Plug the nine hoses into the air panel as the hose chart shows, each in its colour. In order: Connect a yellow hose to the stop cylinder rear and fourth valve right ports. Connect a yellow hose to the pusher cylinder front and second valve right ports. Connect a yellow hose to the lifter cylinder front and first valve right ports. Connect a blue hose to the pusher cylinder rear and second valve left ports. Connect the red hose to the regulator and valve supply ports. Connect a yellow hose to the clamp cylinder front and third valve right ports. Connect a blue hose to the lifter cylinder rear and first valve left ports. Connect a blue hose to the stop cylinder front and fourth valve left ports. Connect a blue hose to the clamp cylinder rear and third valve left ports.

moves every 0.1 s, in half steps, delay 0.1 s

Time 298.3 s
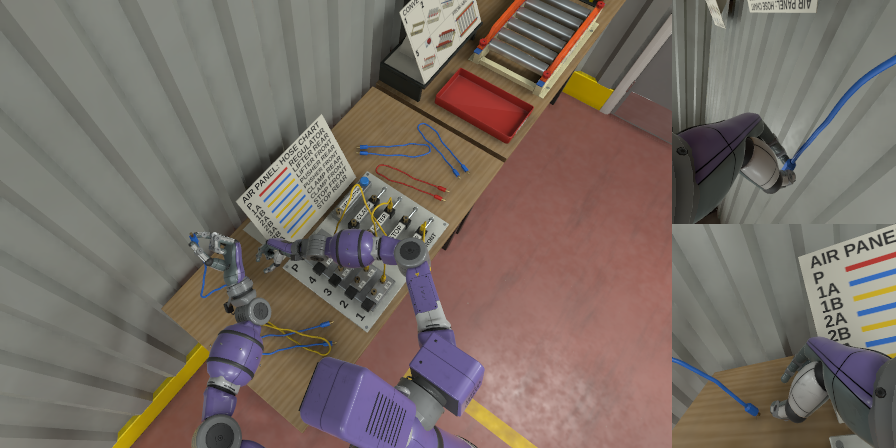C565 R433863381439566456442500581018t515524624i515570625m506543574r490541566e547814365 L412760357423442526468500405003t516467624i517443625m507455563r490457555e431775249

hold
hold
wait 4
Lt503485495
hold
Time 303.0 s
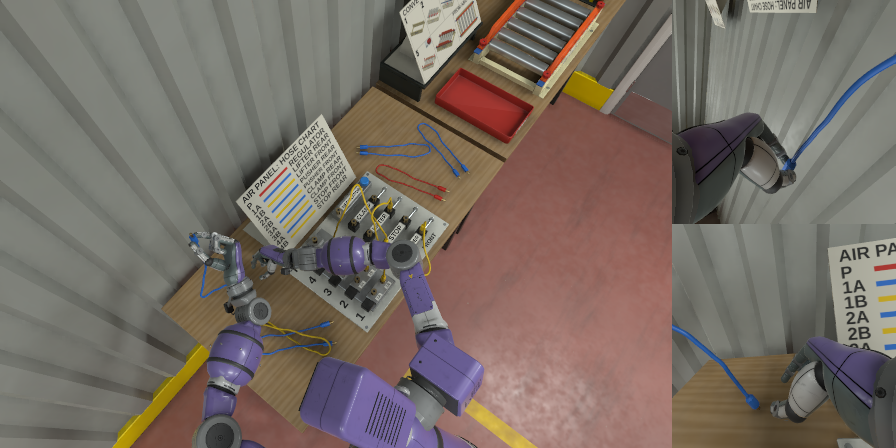C565 R428870375446577467440492580018t515524624i515570625m506543574r490541566e541816363 L412760357423442526468500405003t517467624i517443625m507455563r490457555e431776249

R469528473517500493500
R470524479
R473520482
R475518483
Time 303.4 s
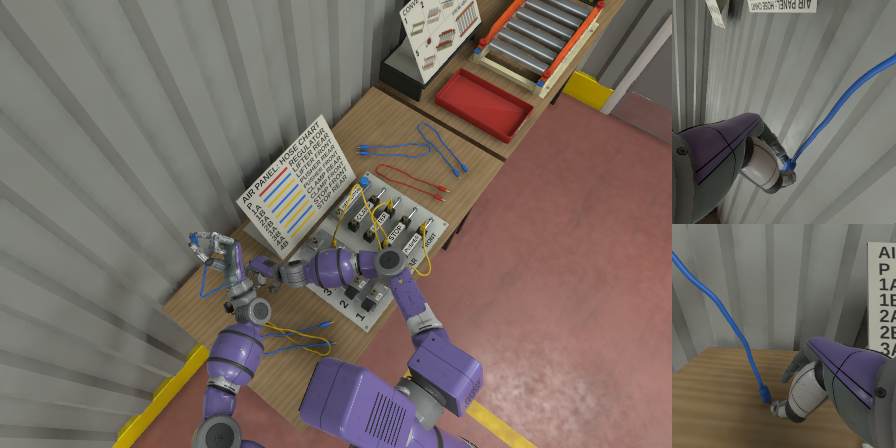C565 R421876370450584477439486578018t515524624i515570625m506543574r490541566e533821360 L412760357423442526468500405003t517467624i517443625m507455563r490457555e431775249

R477514484
R483510489
R490508493
hold
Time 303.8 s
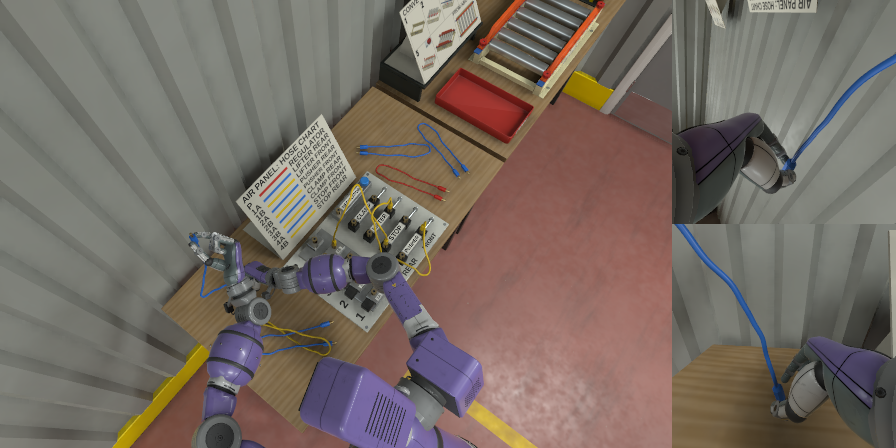C565 R416879367450584477439486578018t515524624i515570625m506543574r490541566e528824357 L412760357423442526468500405003t517467624i517443625m507455563r490457555e431775249

R498502499
R500500500
hold
hold
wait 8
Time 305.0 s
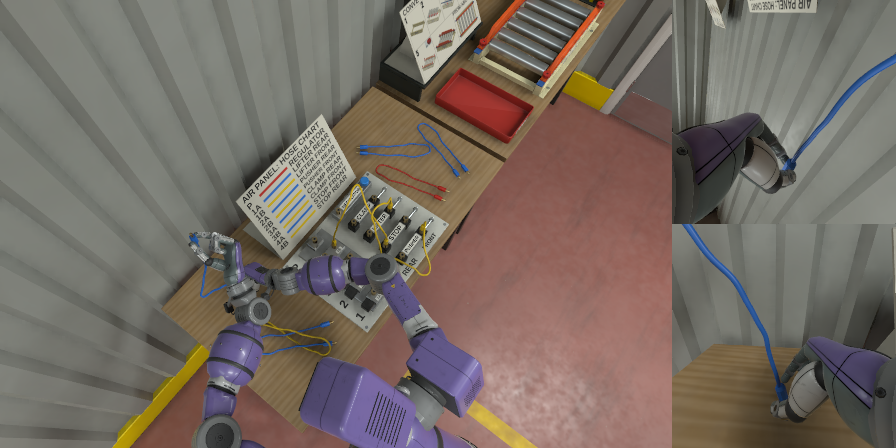C565 R416879366450584477440486578018t515524624i515570625m506543574r490541566e527824357 L412760357423442526468500405003t517467624i517443625m507455563r490457555e431776249

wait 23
R500500500503500508500t500503500i500497500
R498500499506500514500t500506500i500495500
R501502498505500512500i500495500
Rt500505500i500495500
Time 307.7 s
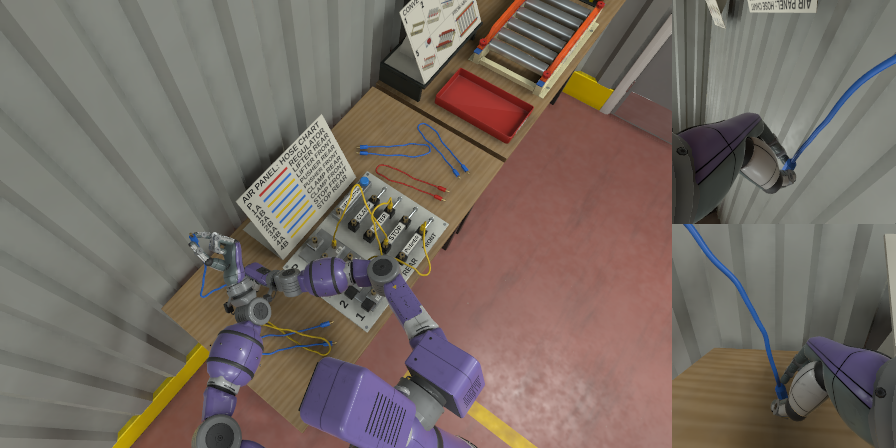C565 R415879367445581479441480578012t515527624i515567626m506543574r490541566e529827356 L412760357423442526468500405003t517467624i517443625m507455563r490457555e431776249

Rt500504500i500495500
Rt500504500i500495500
Rt500504500i500494500
Rt500504500i501494500
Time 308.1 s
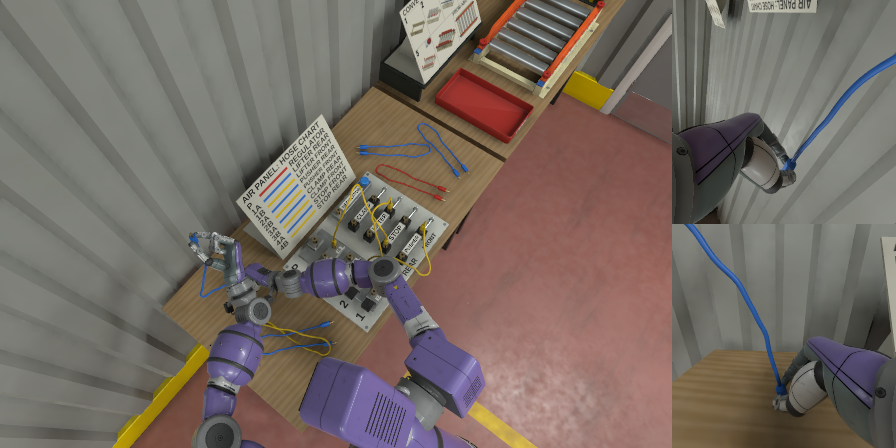C565 R415879366445581479441479578005t515532624i515561626m506543574r490541566e530829356 L412760357423442526468500405003t517467624i517443625m507455563r490457555e431775249

Rt500501500i500498500
Rt501510496i502490496m500500499r500500498
Rt502520492i503480491m500500497r500500497
Rt503527489i505474488
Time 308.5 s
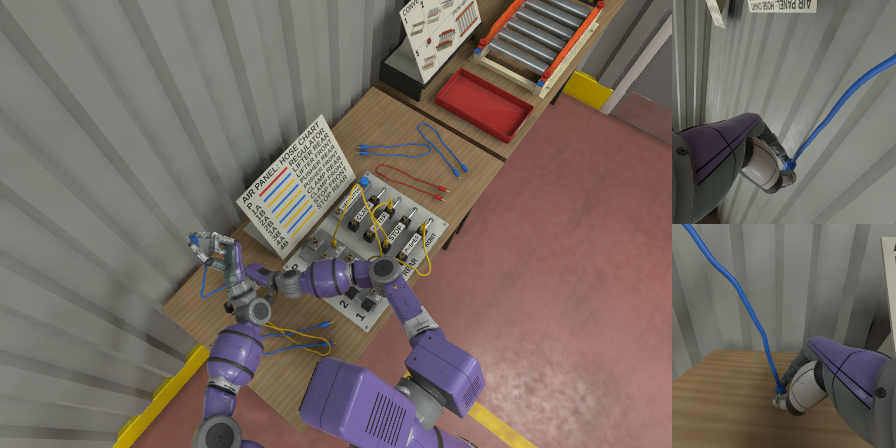C565 R415879366445581479441479578002t515533624i516559625m506543574r490541565e530829356 L412760357423442526468500405003t517467624i517443625m507455563r490457555e431775249

Ri505476489m500500497r500500497
Rm500500497r500500497
Rm500500497
Rm500500497r500500497
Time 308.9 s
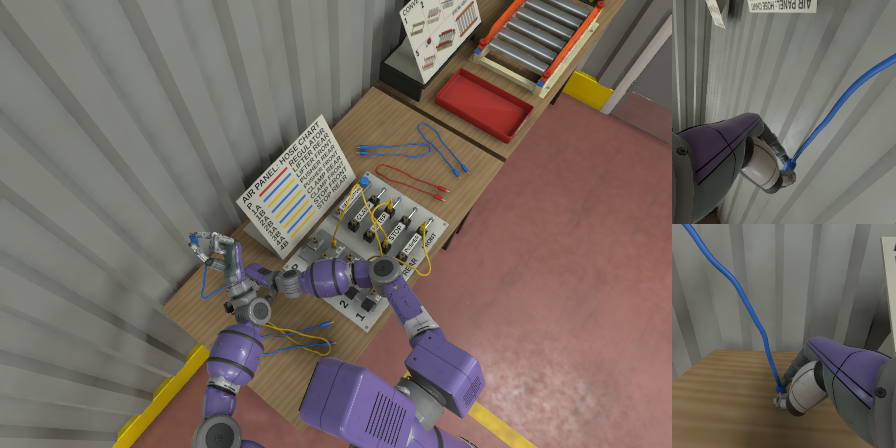C565 R415879366445581479441479578001t515534624i516558625m506544570r490541562e530829356 L412760357423442526468500405003t517467624i517443625m507455563r490457555e431776249

hold
Rm500500497r500500497
hold
Rm500500497r500501498
hold
Rm500500497r499501499
hold
Rt504526489m500501498r500501499
